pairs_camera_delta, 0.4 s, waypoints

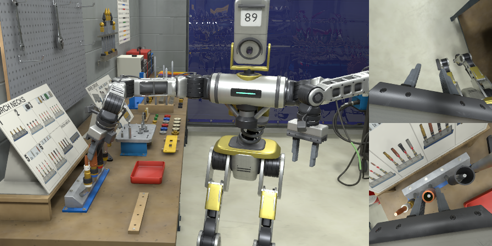R -314 108 1242, -41 83 39, 33 -27 91, 26. L 376 116 1136, -1 96 29, -72 -21 66, 47. Base. Camera 618, 1 -96 -29

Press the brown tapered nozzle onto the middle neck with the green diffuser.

R: position x=-1 y=+17 z=+6 rotation rx=+0.2 ry=+0.0 rz=+0.0 grip=-26 | L: position x=+0 y=+0 z=+0 | base forward=+0 left=+0 turn_left=+0.0
